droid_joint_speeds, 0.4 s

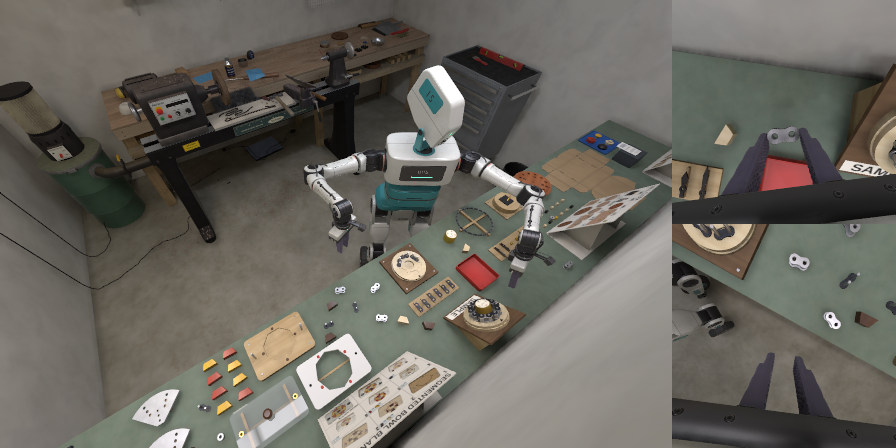R joints 105 61 -89 92 98 -104 -23, 469 -368 1030, 0 0 -100, 82 -58 0, 30. L joints 89 45 -78 76 72 -98 80, 586 366 978, 15 19 -97, 79 -61 0, 48. Torso joints 348. Base. Camera 1167 -365 2095, -61 -3 -79, -3 100 -1

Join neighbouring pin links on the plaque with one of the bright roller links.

[0.02, -0.01, 0.01, -0.02, 0.01, -0.03, 0.00, 0.77, 0.06, 0.05, 0.04, 0.69, 0.17, -0.24, 0.59, 0.67, -0.012, 0.000, 0.000, 0.000]
